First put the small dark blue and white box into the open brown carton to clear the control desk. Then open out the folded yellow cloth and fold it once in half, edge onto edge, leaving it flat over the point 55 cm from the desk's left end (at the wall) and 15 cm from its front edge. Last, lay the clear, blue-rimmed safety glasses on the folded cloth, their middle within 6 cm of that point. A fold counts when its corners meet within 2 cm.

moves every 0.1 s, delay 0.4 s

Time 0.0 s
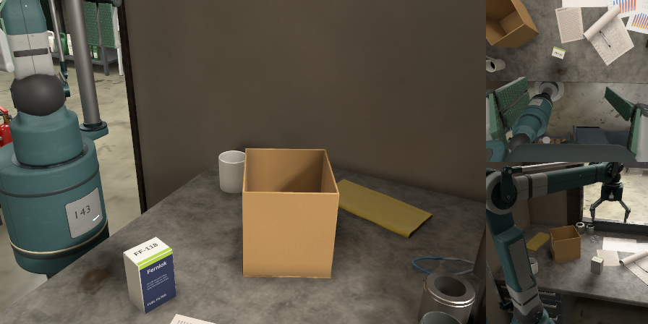C526 R428537418500600500449500414164e352445559

hold
R502506501500501500500
R505516501500503500500
R509529501500504500500
R513539501500506500496
R515546502500507500500
R515548502500507500500
R516549502500508499500
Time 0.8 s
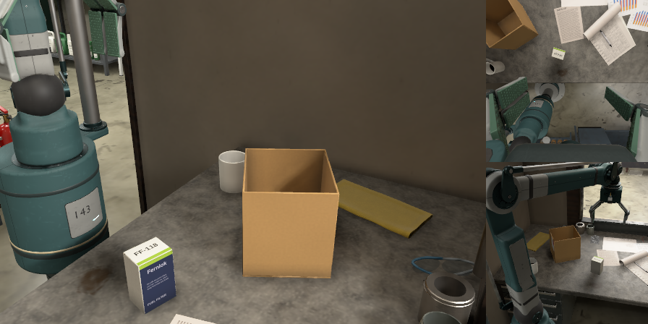C526 R429542418500600500447500415164e352445559

R517549502500508499496
R515549502501507499500
R515548502501507499500
R514546502500507500500
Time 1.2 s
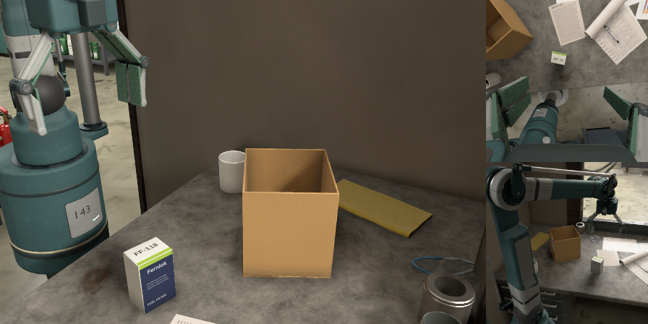C526 R436563419499600500438499422160e355445553

R512542502500506500500
R510538501500504499500
R508534501
R507532501
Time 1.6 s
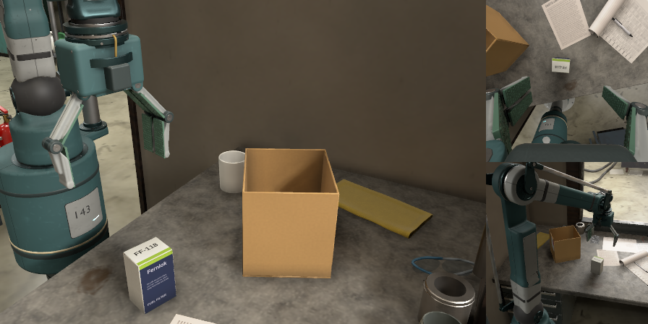C526 R443586420500600500429500430156e362445542

R506532501
R505529501501500500500
R504523500
R503515500
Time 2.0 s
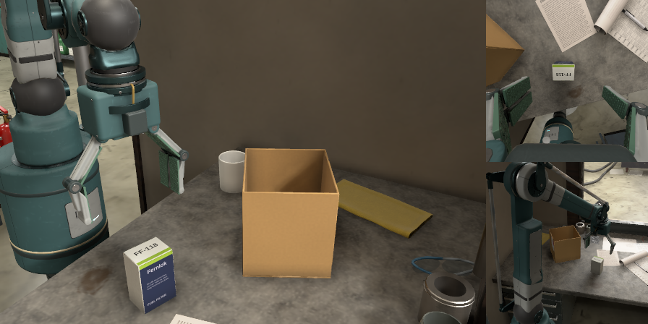C526 R447603420500600499426499433156e369446533

hold
hold
R500500500
hold
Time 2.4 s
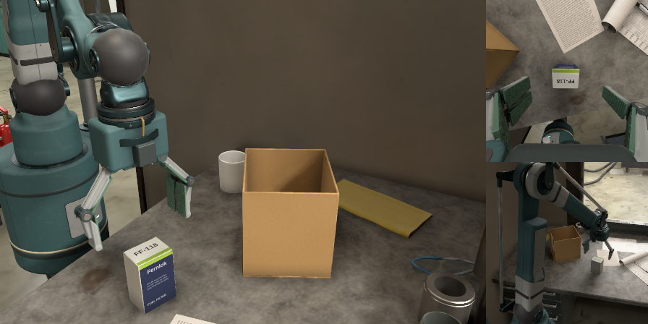C526 R449615420500600500426500433156e375448525

R502506499
R505515497500499500488
R507523496
R504526498500499500479
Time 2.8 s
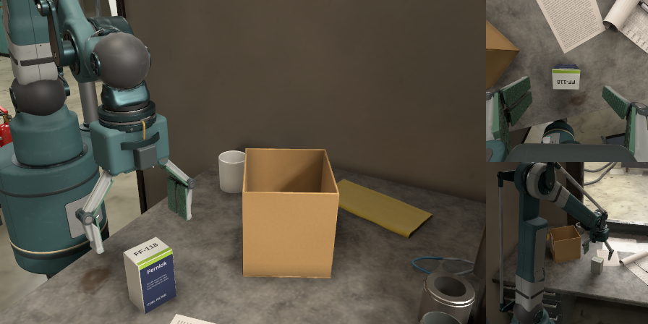C526 R449615420500600500426500433156e375449524

R502525500
R500521500
R500514500
R500506500
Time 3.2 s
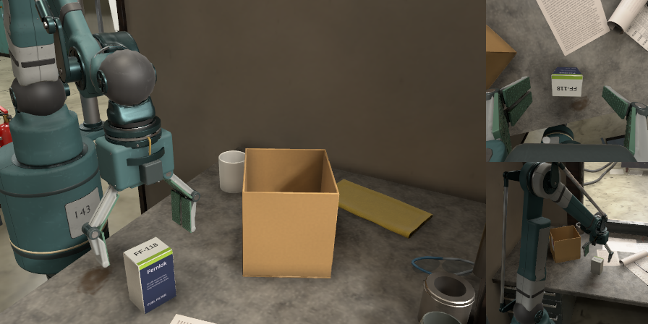C526 R451623419500600500426500433156e379450519

hold
hold
hold
hold
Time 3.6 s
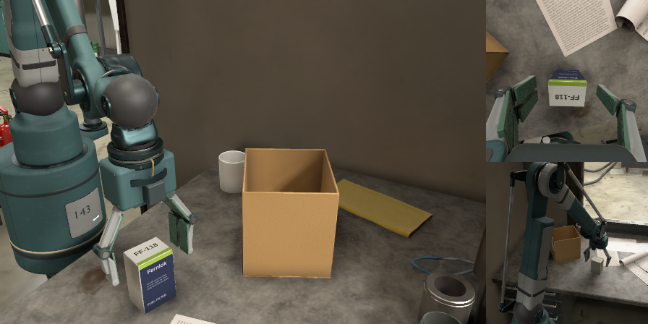C526 R451631419500600500427500432135e384452513

R500500500500500500460
R500500500500500500460
R500500500500500500460
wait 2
R500500500500500500460
R500500500500500500460
R500500500500500500460
hold
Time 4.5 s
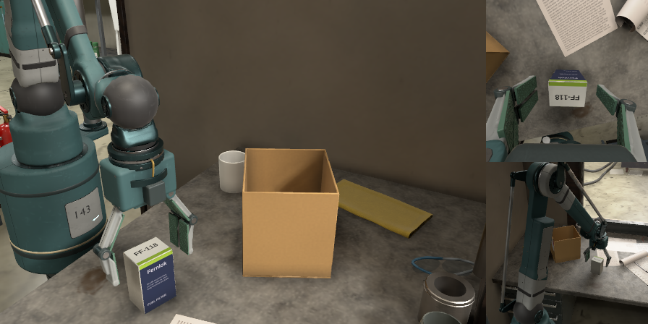C526 R451631419500600500427500432129e384453513

hold
hold
hold
hold
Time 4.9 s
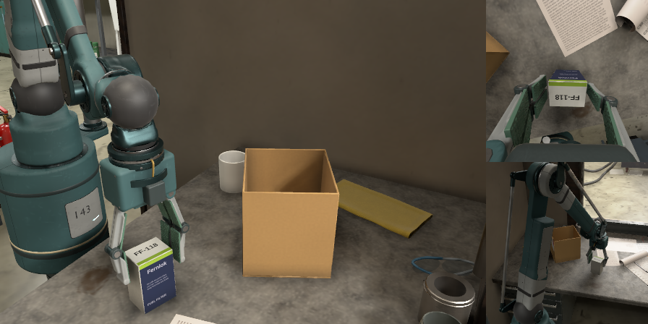C526 R451631419500600500427500432095e384453513

hold
R501489501
R501477501
R501464501
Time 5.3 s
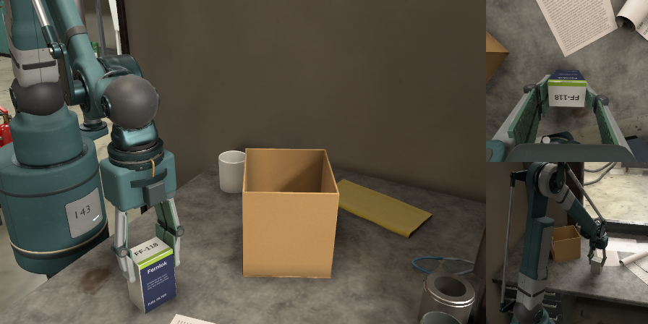C526 R451631419500600500427500432071e384453513

R503456501
R503450503
R503449502
R504448503
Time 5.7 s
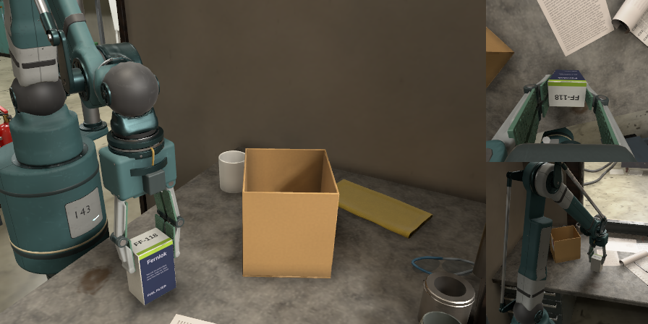C526 R452624420500600500427500432071e382451516

R506449504
R512451507
R518455511500499499500
R524462515500494500500
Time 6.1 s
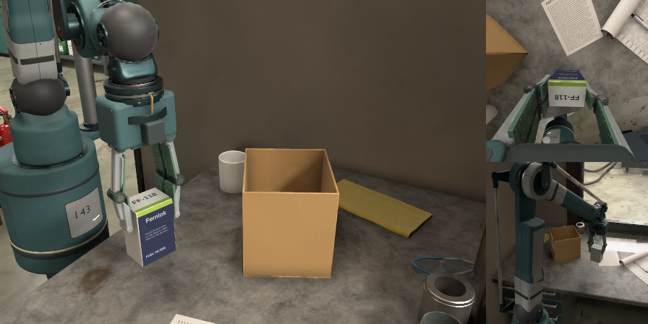C526 R453602420500600500427500432071e373447528

R529471518500489499500
R534480520500486499500
R536487523501484499500
R540494525501483499500
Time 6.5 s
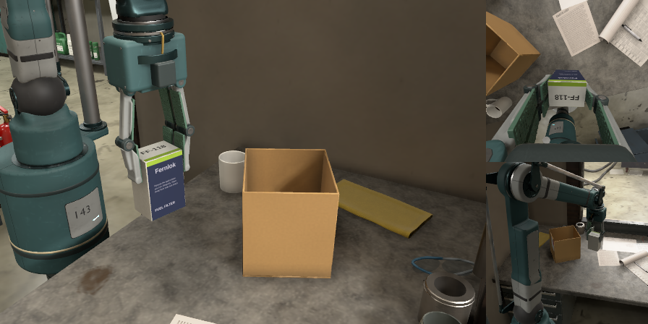C526 R459581424499600500428499431071e366446538

R543498527501483499500
R545501528501483499500
R545502528501483498500
R545503528501483498500
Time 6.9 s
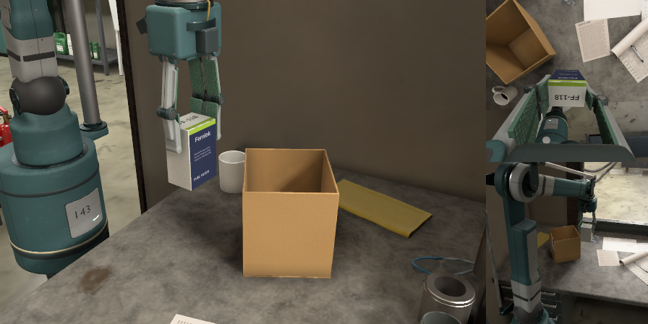C526 R475573434499600499445499417071e366446541

R545503527501484498500
R543503526501485499500
R539502525501486499500
R531502519501488498500
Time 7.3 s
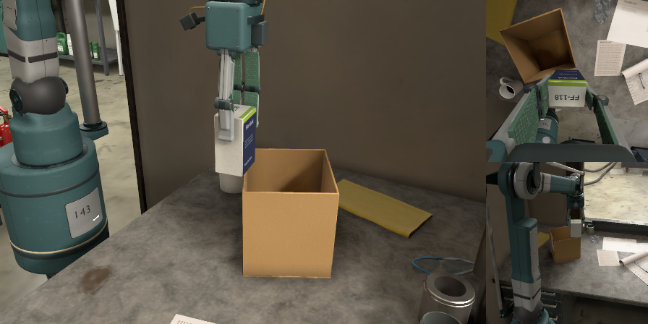C526 R494573446499600499468499405071e372446538

R521502513501492498500
R511501506
R504500502501499499500
hold
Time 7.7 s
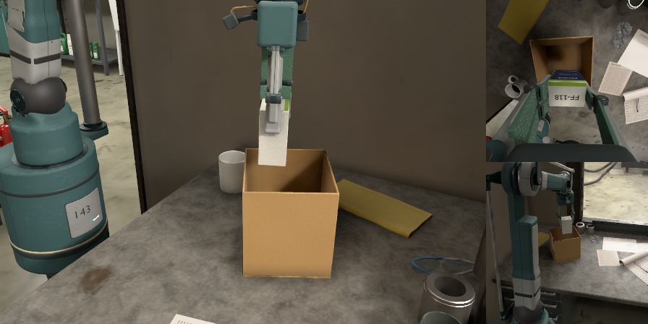C526 R512574457498600499490499400071e381448536

hold
R501510499
R502522499
R503534499
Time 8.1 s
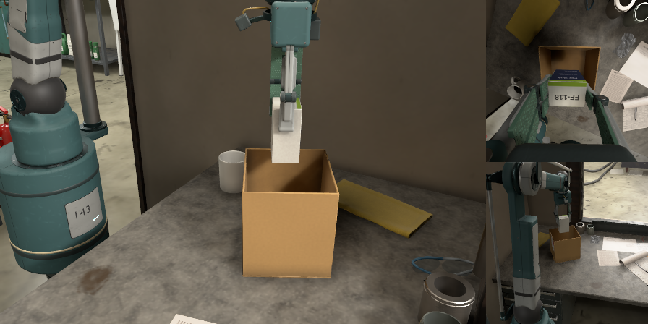C526 R516574459500600500496500400071e384448535

R503542499
R502548499
R500550500
R500550500
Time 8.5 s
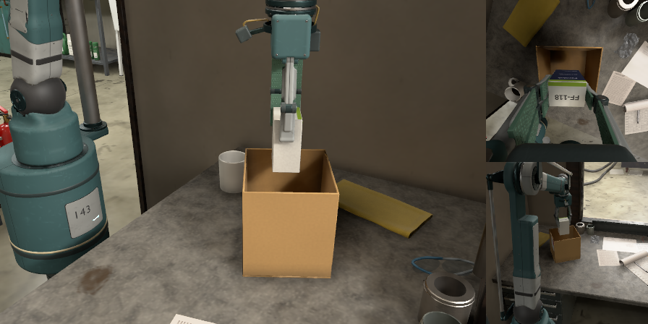C526 R517581459500600500495500400071e386449534

R500549500
R500544500
R500537500
R500528500
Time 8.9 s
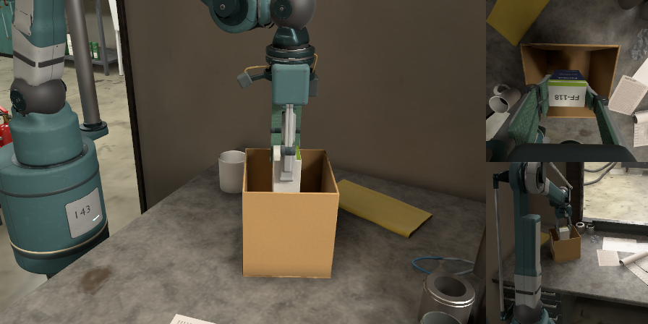C526 R517604459500600500495500400071e395452529

R500521500
R500517500
R500514500500500500521
R500508500
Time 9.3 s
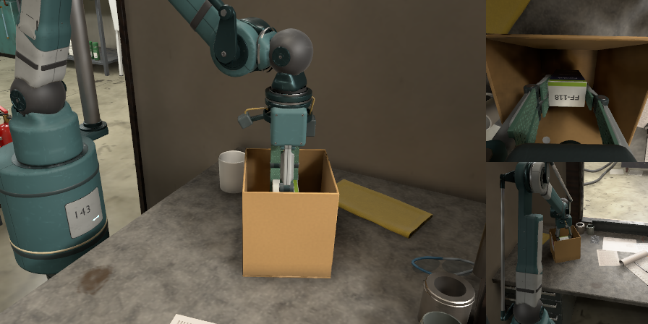C526 R517623459500600500495500400071e405456523

hold
hold
hold
hold
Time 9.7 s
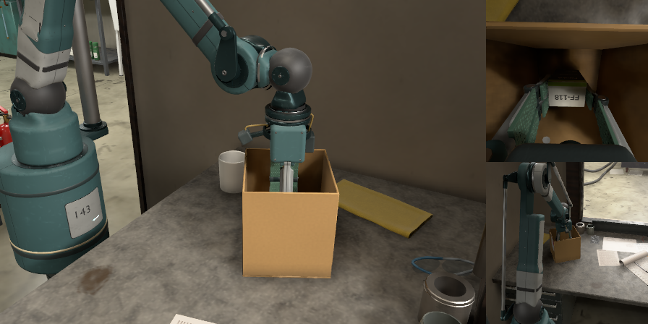C526 R517630459500600500495500400071e410458520

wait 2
R500489500
R500475500
R499461500
R500452500
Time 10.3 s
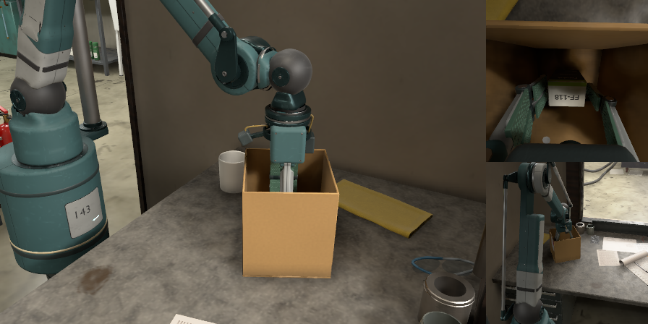C526 R517630459500600500495500400092e410459520

R500447500
R501446501
R504446504
R509449508500501500492
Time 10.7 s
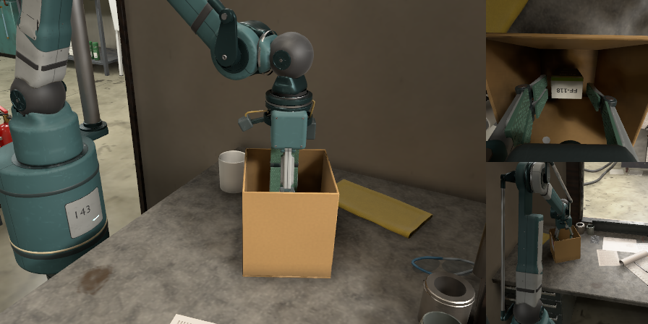C526 R517620459500600500495500400092e405456523

R516462513500506500500
R522475519500513499482
R527487524500517499500
R530495526500518500476
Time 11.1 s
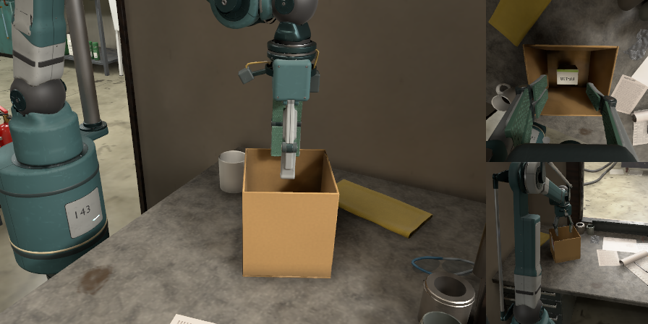C526 R518596460500600500495500400092e393451530

R533501528500518500500
R533503530500518499491
R533506530501518499500
R532508528501518499491
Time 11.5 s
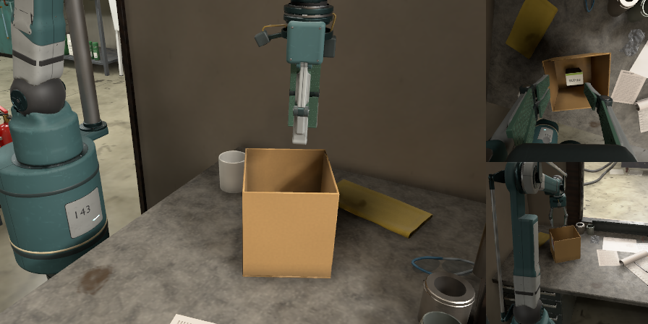C526 R527583467500600500479500402074e393451533

R531511526501519498500
R530515526501518498495
R530521525501514499500
R531527527501510499500
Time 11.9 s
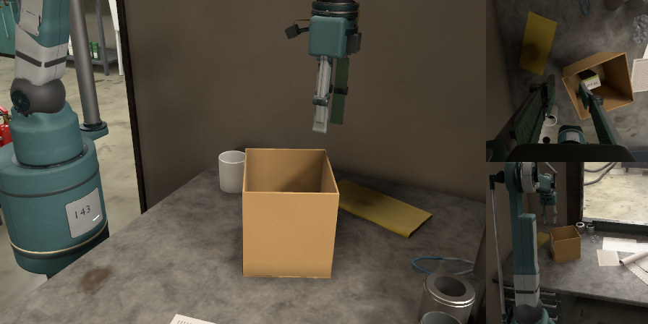C526 R541584480499600499452499412056e402453534

R529534526
R527541524501501499500
R524543520
R520542517
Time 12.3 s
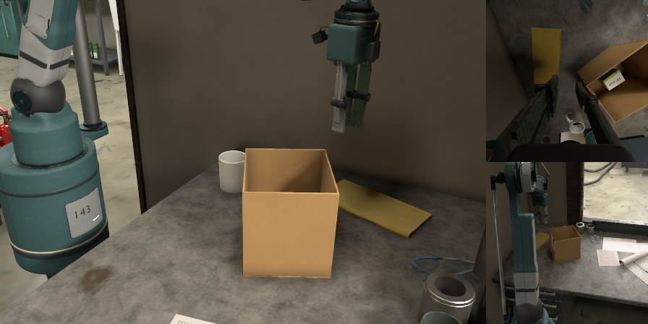C526 R555591491499600499431499428041e413457534

R514534513
R509523509
R504510504
R501503501
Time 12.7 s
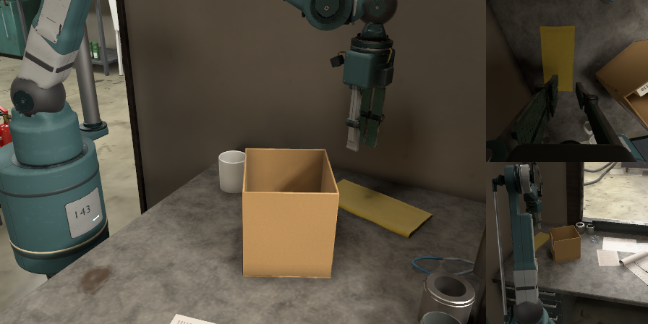C526 R567608502499600500428499431041e427464534

hold
hold
R505509497
R511520495
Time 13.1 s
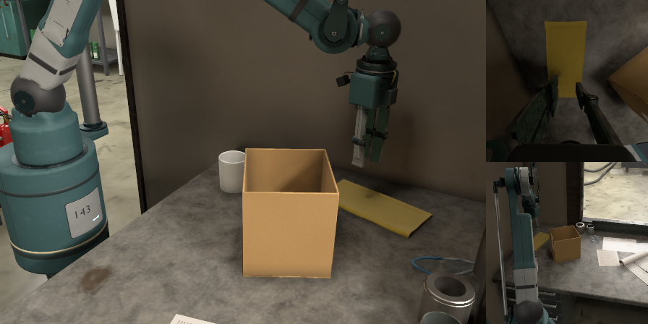C526 R572619506500600500428500431041e435469535

R516531493500499500500
R516536492
R514534493500499500500
R509527497
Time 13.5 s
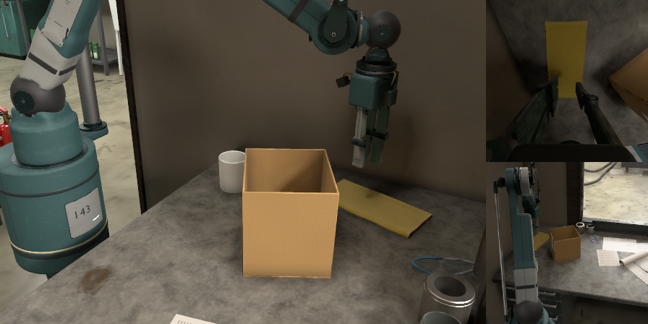C526 R572620506500600500428500431041e436469534

R505522499
R503521499
R501520499
R500517500
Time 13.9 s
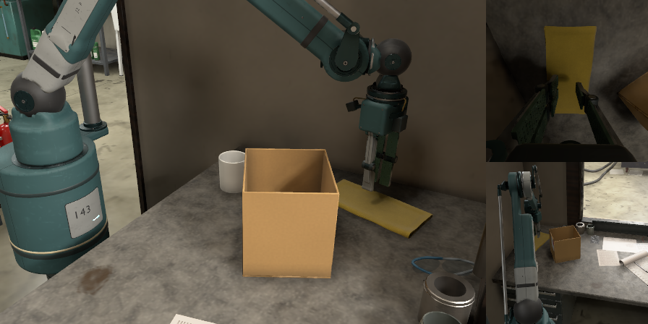C526 R579635502500600501429500430041e447478531

R500509500
hold
R500503500
hold
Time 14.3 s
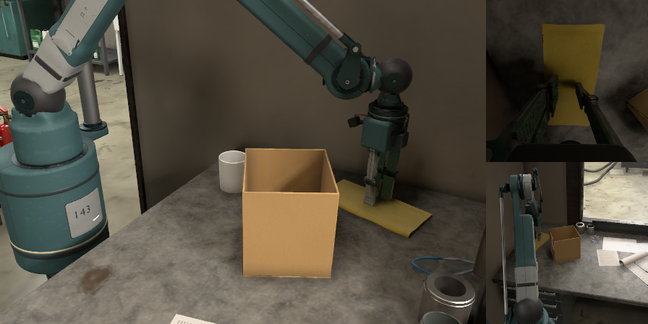C526 R580645502500600500429500430041e453483530

R499503501
R492503502500497500500
R483502503500493500500
R476502505500489500500
R472502507499485501500
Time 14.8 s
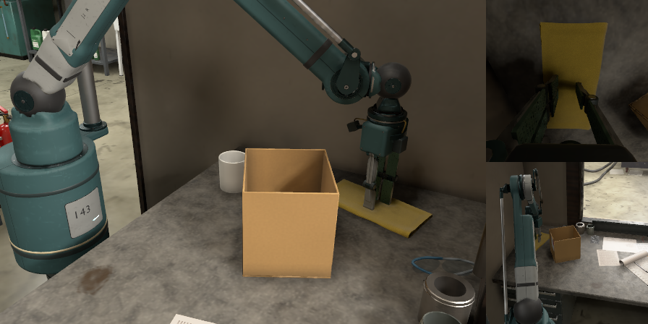C526 R580647502500600500429500430041e453483529

R470502507499483501500
R470502507500482501500
R470503506500482502500
R470502506500483502500
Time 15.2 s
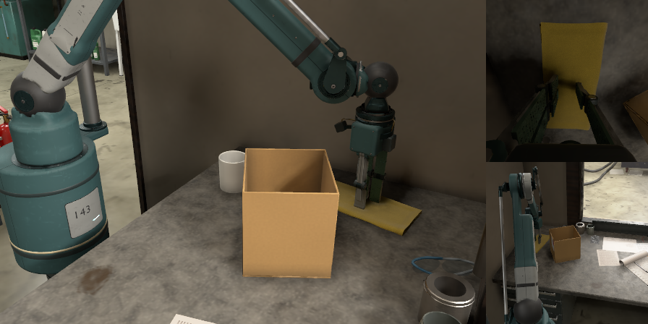C526 R573647504501600500438501421041e449480530

R470502505500483502500
R469502504500482501500
R469503503500482501500
R468502503500482502500
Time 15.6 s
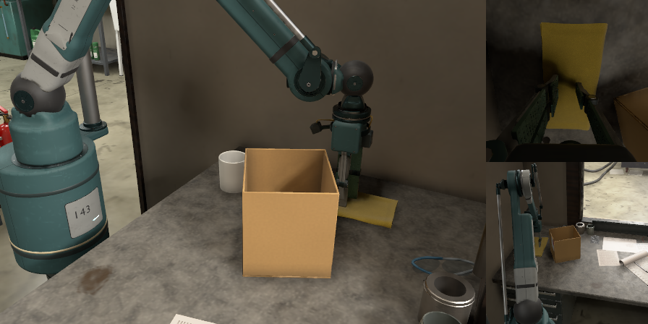C526 R560647507501600499462500408041e442474532

R469503503500483502500
R469502502500483502500
R474502501500486502500
R480503501500489501500
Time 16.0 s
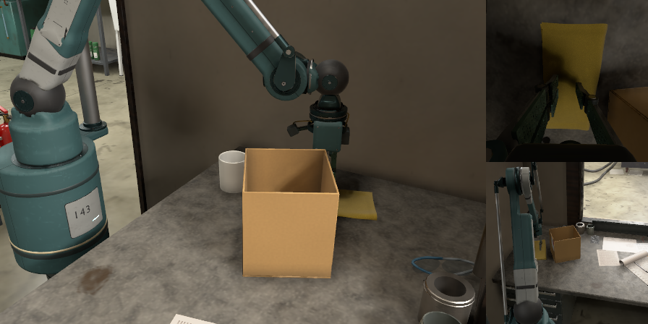C526 R546647508502600500488500401041e434468533

R490503500500494501500
R496502500
hold
hold
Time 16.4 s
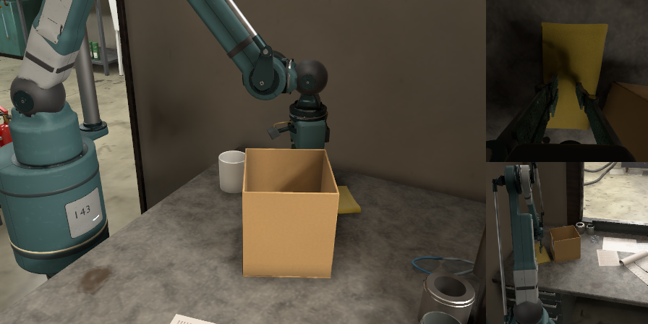C526 R534647509501600500511500401041e427464534

hold
R493502495
R485503492
R476502492
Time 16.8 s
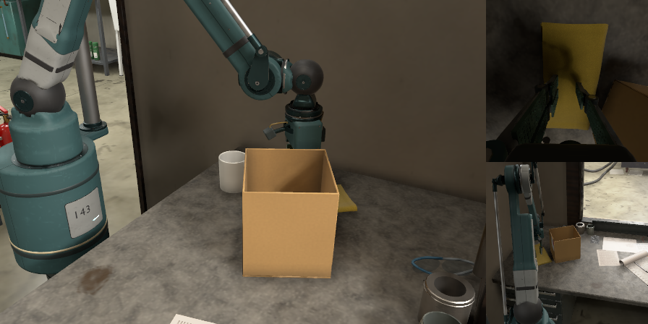C526 R533647509501600500514500401041e426463534

R470502495
R465503496
R464503496
R463502495
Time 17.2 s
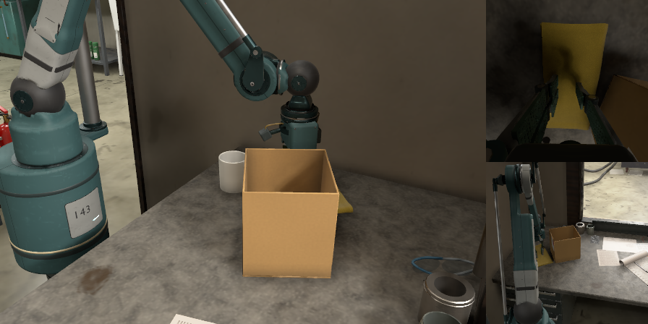C526 R529647507501600500514500401041e424463534

R463502495
R462503496
R462502496
R463503495
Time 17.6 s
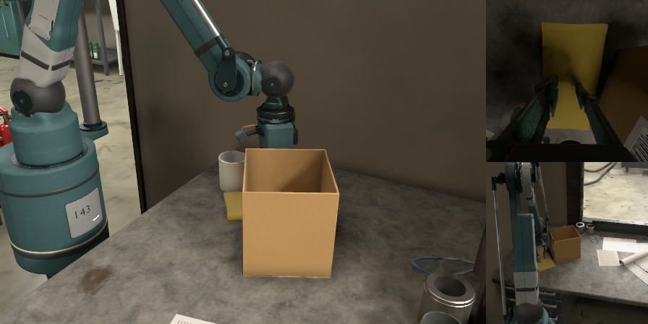C526 R514647506501600500514500401041e416458534

R463503495
R463502495
R462503496
R463503496
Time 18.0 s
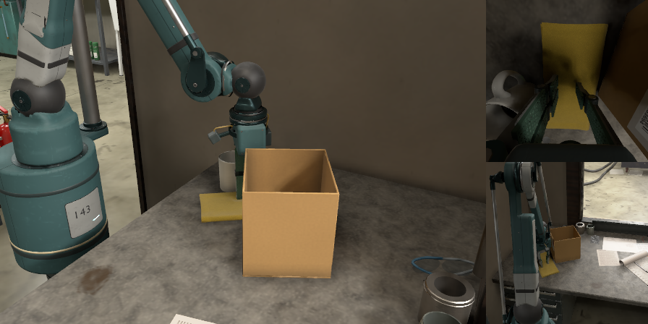C526 R498647504502600500514500401041e406455534

R463502496
R463503496
R462503495
R463502494
